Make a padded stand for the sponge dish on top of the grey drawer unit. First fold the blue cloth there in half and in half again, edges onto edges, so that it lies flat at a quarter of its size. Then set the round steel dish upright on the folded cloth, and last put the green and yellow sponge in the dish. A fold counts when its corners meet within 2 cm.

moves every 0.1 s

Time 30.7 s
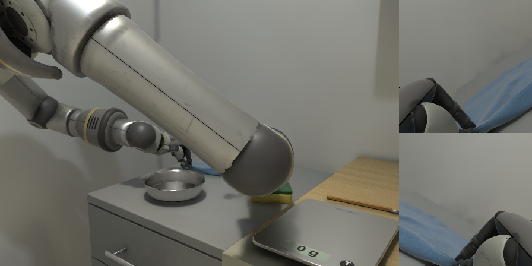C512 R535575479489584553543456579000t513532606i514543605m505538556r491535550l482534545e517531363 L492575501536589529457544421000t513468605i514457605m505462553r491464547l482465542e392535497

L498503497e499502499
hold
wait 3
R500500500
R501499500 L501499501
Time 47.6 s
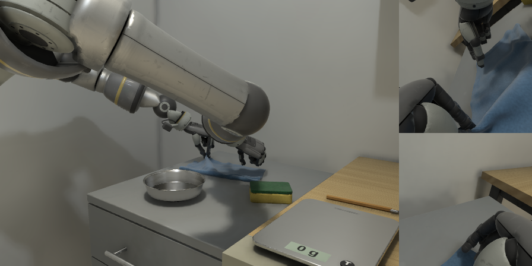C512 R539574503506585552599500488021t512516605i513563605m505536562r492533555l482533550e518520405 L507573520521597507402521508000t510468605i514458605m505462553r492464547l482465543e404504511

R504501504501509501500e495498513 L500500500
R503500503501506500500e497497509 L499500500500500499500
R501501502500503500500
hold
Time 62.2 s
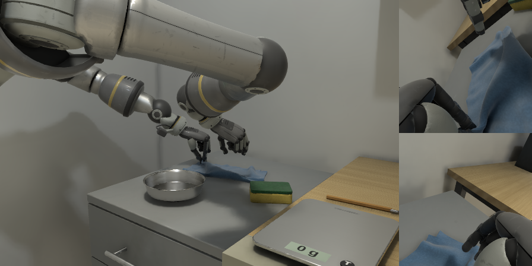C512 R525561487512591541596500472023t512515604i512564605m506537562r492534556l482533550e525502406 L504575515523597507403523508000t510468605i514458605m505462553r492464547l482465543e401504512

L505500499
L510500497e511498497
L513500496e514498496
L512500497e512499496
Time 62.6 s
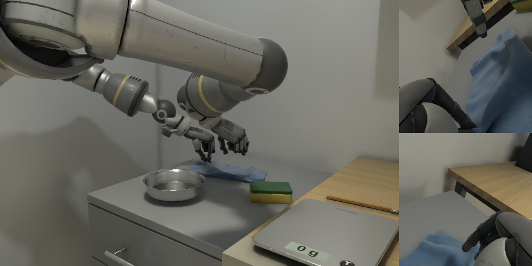C512 R525561487512591541596500472023t512515604i512564605m506537562r492534556l482533550e525502406 L508575514523597507403523508000t510468605i514458605m505462553r492464547l482465543e405503511

L507500498e507500497
hold
R499500500
hold
R501501501500500501500
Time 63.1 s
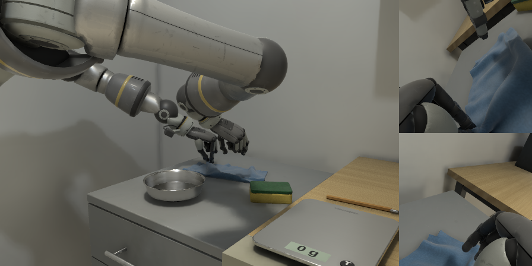C512 R524561487512591541596500472023t512515604i512564605m506537562r492534556l482533550e525502406 L509575513523597507403522508000t510468605i514458605m505462553r492464547l482465543e407503510

R507506505501500502500 L500501500500500501500
R515511510503500504500 L500502500500500503500
R521517515505501506500 L501502500500500503500
R524519516505501507500 L501502500500500503500
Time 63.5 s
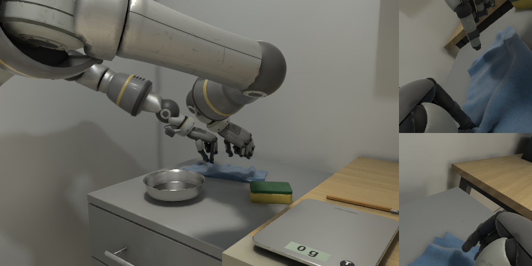C512 R529565491508590543596505472023t512514604i512564605m506537562r492534556l482533550e524504406 L509576513520598507402520508000t510468605i514458605m505462553r492464547l482465543e408503510

R519517513504500506500 L500502500501500504500
R514514509503500504500 L500502500501500504500
R508513505502500502500 L501502499500500503500
R504514503 L501503500500500503500
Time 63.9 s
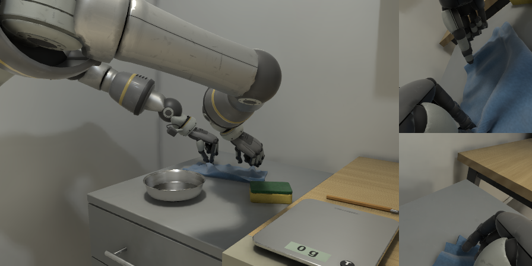C512 R536572496501588548595514472023t513514604i512564605m506537562r492534556l482533550e523507407 L509577513515599508401514508000t510468605i514458605m505462553r492464547l482465543e410502509

R502514501 L500503500500500503500
R500513501 L500503500500500503500
R500508500
hold
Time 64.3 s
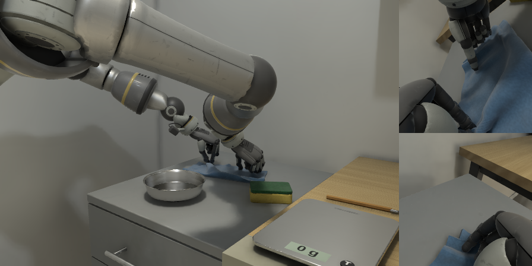C512 R537577497502587548595514472023t513514604i513563605m506537562r492534556l482533550e521510408 L509577513512599508401511508000t510468605i514458605m505462553r492464547l482465543e411502508

hold
R500503500 L499503501
L498502501t504492497i501505498m500501502r500500501l500501501
Ri499502501 L497502502t503507500i499490501m500502506r500501505l500501503
L497502502t503517499i499479500m500500507l500501504
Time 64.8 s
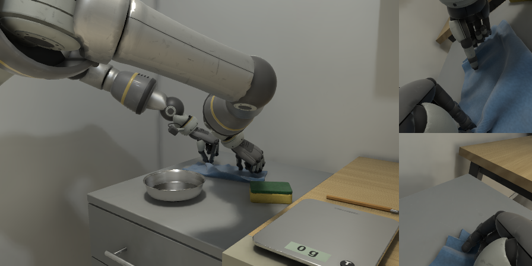C512 R537577496502587548595513472023t513514604i513563605m506537562r492534556l482533550e522510408 L509577513511599508401511508000t510468605i514458605m505462554r492464548l482465544e411502509

L497502502t503518500i498476500m500500508r500502506l501502505
L497502502t502519500i499483498r500501504
L497502503t501516500i499493499
Ri499503500 L496502503t501514500l500500501
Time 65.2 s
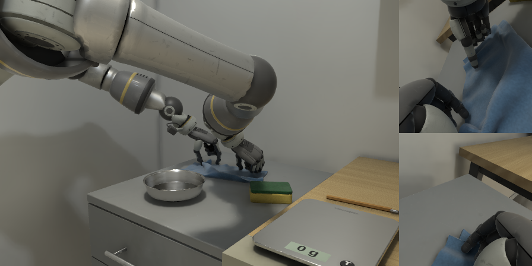C512 R537577497502587548595513472023t513514604i513563606m506537562r492534556l482533550e522510408 L508577514512599508401511508019t513481604i513436605m506463562r492466554l482467549e410502509

Ri499504500 L496502503t500512499r500500501l500500501
L497502502t500509500
L497502502
L497502503
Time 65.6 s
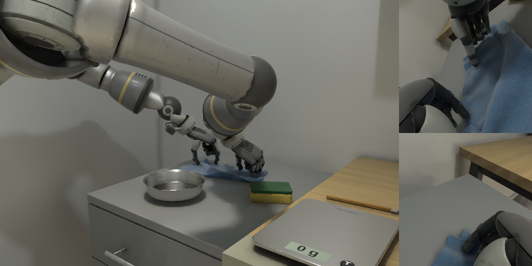C512 R537577497502587548595513472023t513514604i513563605m506537562r492534556l482533550e522510408 L507577514511599507401511508028t513490603i512435605m505463563r492466555l482468550e409502510

Ri499504500 L497502503t499503501
L497502502t499502501
L497502502t498501501
Lt498501501
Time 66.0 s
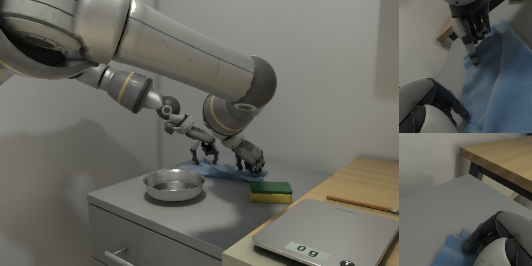C512 R537577497502587549595513472023t513514604i513563605m506537562r492534556l482533550e522510408 L506577515511599507401511508026t514489604i512435605m505463563r492466556l482468550e408502510

Ri499505500 Lt498501501
Ri499505501 Lt498501500
Lt498500500
L498503502
L497503503
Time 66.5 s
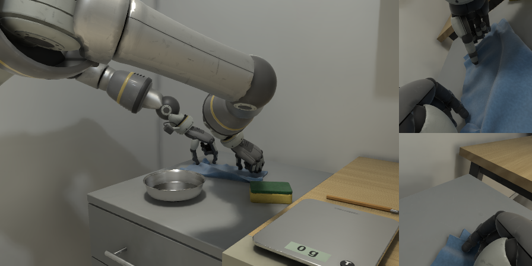C512 R536577497502587549595514472023t512514604i513564606m506537562r492534556l482533550e522510408 L505577515511599508401511508024t513486605i512435605m505463563r492466556l482468550e408502510

L496502503t498501500
L496502503
L496502503
Ri499505500 L496502503
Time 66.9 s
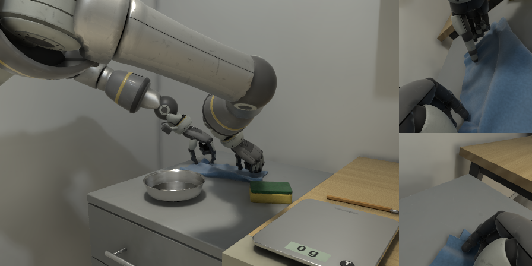C512 R536577497502587549595513472023t513514604i513564606m506537562r492534556l482533550e522510408 L504577516511599508401511508022t512485604i512435605m505463563r492466556l482468550e406501511

L496502504
L497502503t500503500
L498503502
Ri499505500 L499504501
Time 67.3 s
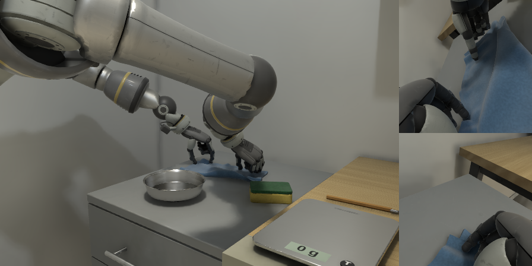C512 R536577497502587549595514472023t512514604i513564605m506537562r492534556l482533550e522510408 L503577517511599508401511508022t512484604i512435605m505463563r492466556l482468550e405502511

L499504501
R501503499 Lt500504501
R502502498 L499504501t500505501
R503502496
R504502496
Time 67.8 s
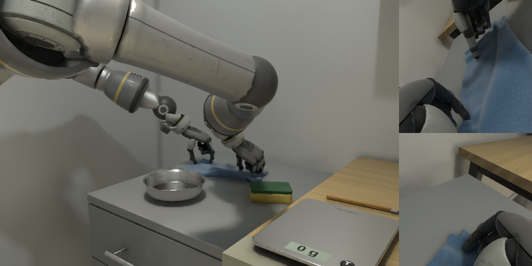C512 R537577496502587549595514472024t512514604i513565605m506537562r492534556l482533550e522510407 L503577517511599508401511508022t512484605i512435605m505463563r492466556l482468550e405502511

R505502496
R505502496 Lt500505500
R504502495 Lt500506500
R504502495
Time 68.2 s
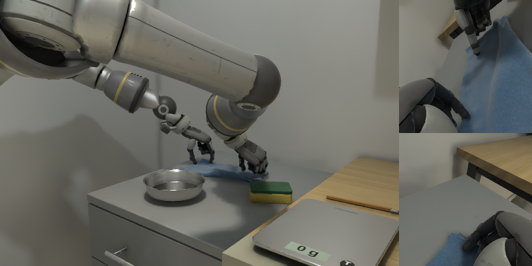C512 R538577494502587549595514472024t512514604i513565605m506537562r492534556l482533550e523509406 L503577517511599508401511508022t512484604i512435605m505463563r492466556l482468550e405502511

R505503495
R505503495i499504500
R505502495 Lt500506501
R505502495
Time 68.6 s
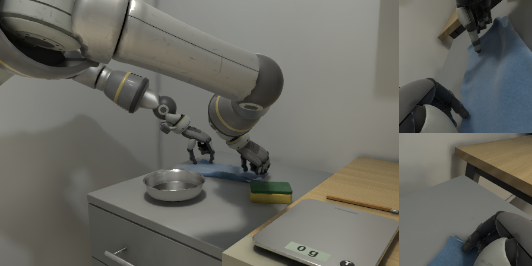C512 R540577493501587549595514472023t512514604i513563605m506537562r492534556l482533550e524509404 L503577517511599508401511508022t513485604i512435605m505463563r492466556l482468550e405502511

R505502495 Lt500507501
hold
R502502498i499506500
Lt500507500
Ri499507500
R501501499t500499500i499508501 L498503501
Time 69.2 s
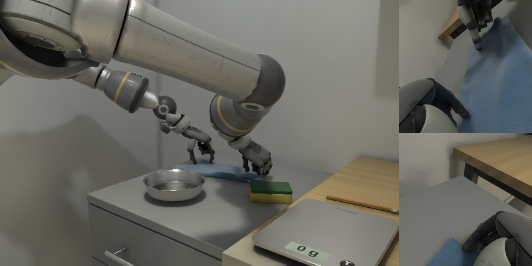C512 R541577492501587549595514472023t512514604i513563605m506537562r492534556l482533550e524509403 L503577517511599508401511508023t513485604i512435605m505463563r492466556l482468550e405502511

R501494499 L498495501
R501486499 L498485501t500507500e496487504
R497480500i500499500 L496476499t500502500
R492481501i501495499 L492476498t500496500
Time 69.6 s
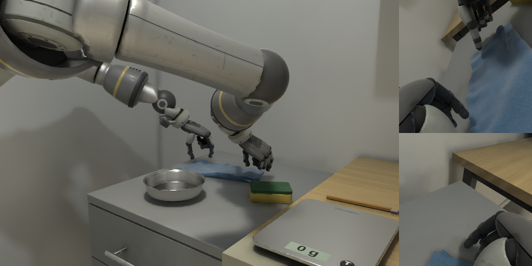C512 R541573492502588548595514472027t512514604i512571606m506537562r492534556l482533550e525506402 L502572517511599508401511508029t513491605i512435605m505463563r492466556l482468550e403497513

R485486502499502498500 L487483499499496499500t500495500
R479489504497504497500 L483487500498491498500t500495500
R472491505496505496500i500499500 L471486498497488496500
R469493505496506495500 L462481497496486495500
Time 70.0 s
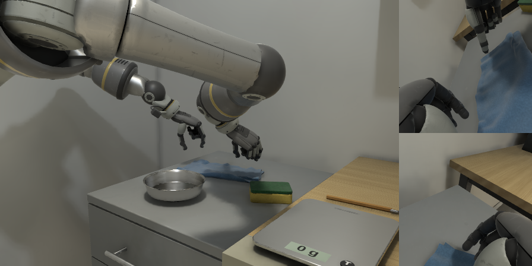C512 R532566493507589545594509467025t512513604i513566605m506537562r492534556l482533550e524505407 L494563517514599507401514496024t513486605i512435605m505463563r492466556l482468550e392494517

R467496505496507495500 L461482498496485495500
R470497505496506496500 L467484499497487495500
R476499504496505497500e488499521 L475489499498490497500
R482498503498503498500e492494517 L482492499498493498500
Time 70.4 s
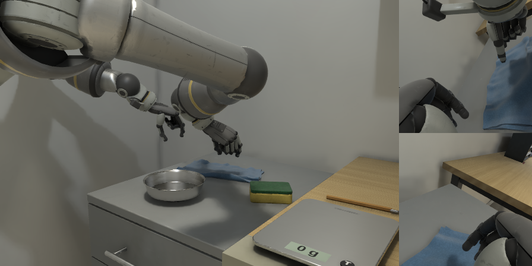C512 R520564495517590539591501458025t512513604i513565605m506537562r492534556l482533550e518505416 L479556516519598506405520477023t513486605i512435605m505463563r492466556l482468550e373497518

R491499502499502499500e496495509 L491496499
hold
hold
hold
